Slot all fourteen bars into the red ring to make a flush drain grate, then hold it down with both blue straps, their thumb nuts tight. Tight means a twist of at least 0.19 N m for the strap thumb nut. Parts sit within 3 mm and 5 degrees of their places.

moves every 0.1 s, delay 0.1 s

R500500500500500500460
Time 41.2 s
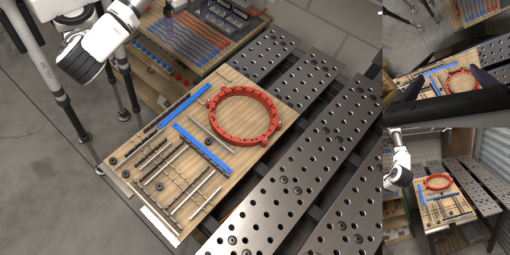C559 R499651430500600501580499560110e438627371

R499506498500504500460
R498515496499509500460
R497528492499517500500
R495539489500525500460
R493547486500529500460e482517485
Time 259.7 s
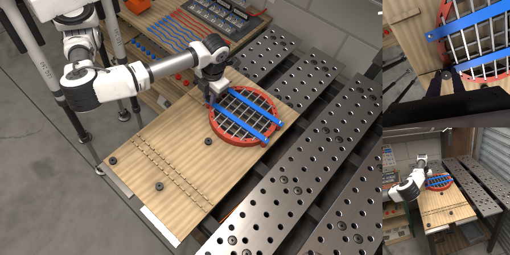C559 R518703401500600500549501413024e436644362

R501500500499560499500e500502499
R501500500499560499500
R501500500499559499500e500497501
R501500500499559499500e501501500
R501500500499560500500
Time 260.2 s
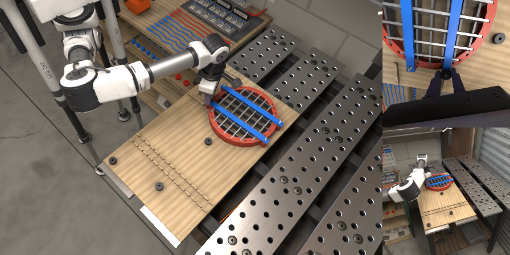C559 R518703401500600500446500416024e436644362

R501500500500560500500e501503499
R500500500499560500500e500502499
R500500499499559500500e500501500
R500500500500559500500e500501500
R500500500500560500500
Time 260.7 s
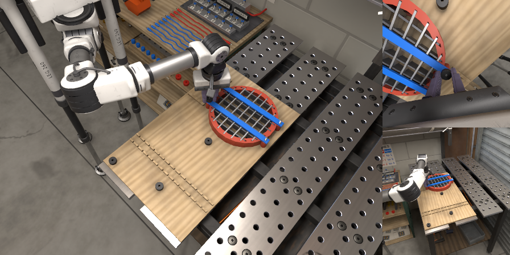C559 R518703401500600500400500507024e436644362

R500500500500556500500
R500500500499536500500e499491503
R500500500499514500500
hold
hold
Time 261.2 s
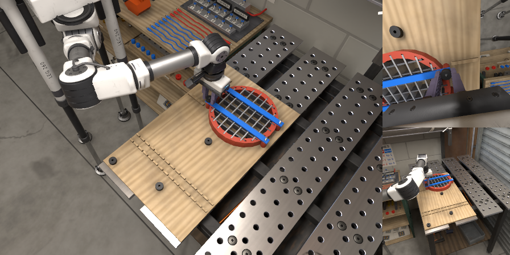C559 R518703401500600500425500566024e436641364

R500500500500496500510
R500500500500490500509
R500500500500471500500
R500500500500452500500
R500501500500442500500
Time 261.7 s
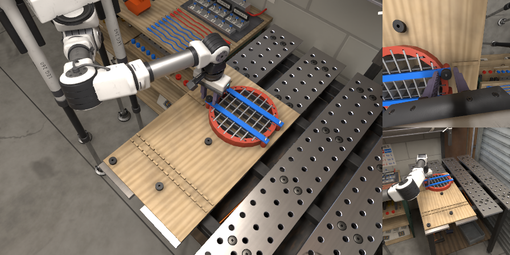C559 R518703401500600500409500542034e436644362

R500500500500441500500
R500500500500441500500
R500500500500440500500e503518496
R500500500500440501500
R500500500500441500500
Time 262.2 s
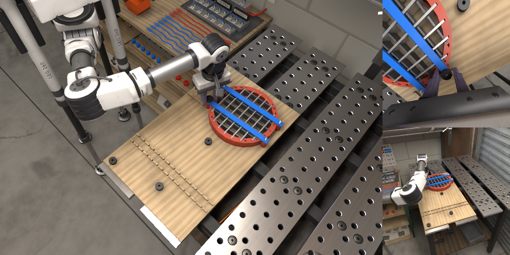C559 R518703401500600500420500440033e437653360

R500500500500441500500
R500500499500440500500
R501500500500440500500
R500501500500440500500
R500500500500440500500e500499500
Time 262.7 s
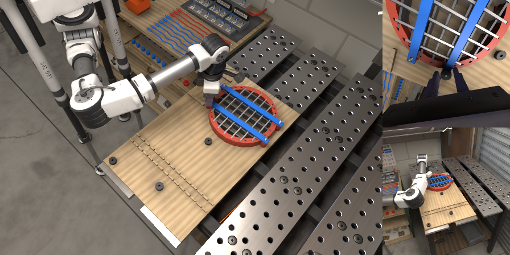C559 R519703401500600500515500401033e438658359

R500500500500441500500
R500500500499441500500
R500501500500440501500
R500500500500440501500e500494501
R500500500500440500500
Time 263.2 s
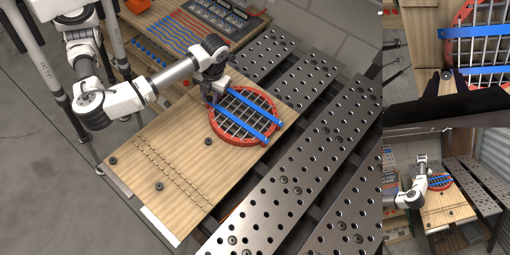C559 R519703401500600500594500467033e439659359

R500499500500440500500
R500500500500441500500e501504500
R500500500500441501500e499493501
R499500500500440501500
R500499500500440500500
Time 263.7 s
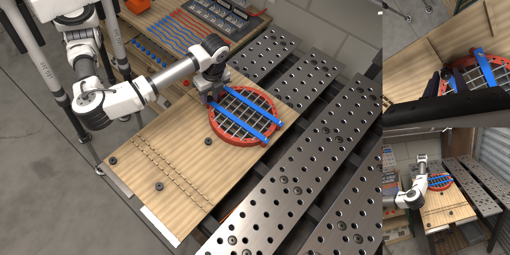C559 R518703401500600500574500568033e438658360

R501501500500440500500
R500500500500441500500
R500500500500445500500
R500500500500464500500
hold
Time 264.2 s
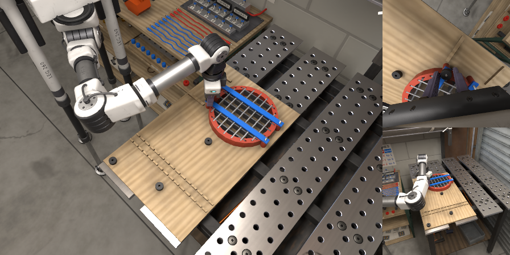C559 R518703401501600500480500598033e439663359

hold
hold
R500500500500503500467
R500500500500510500500
R500500500500527500500
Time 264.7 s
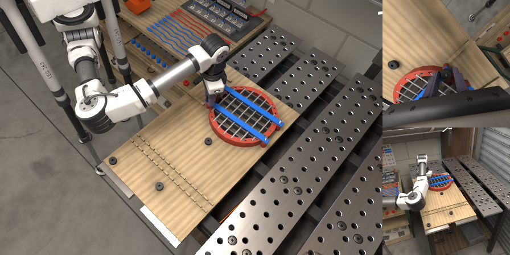C559 R519703401500600501478500598033e439663359

R500500500500545500500
R500500500500554500500
R500500500500556500500
R500500500500556500500
R500500500500556500500
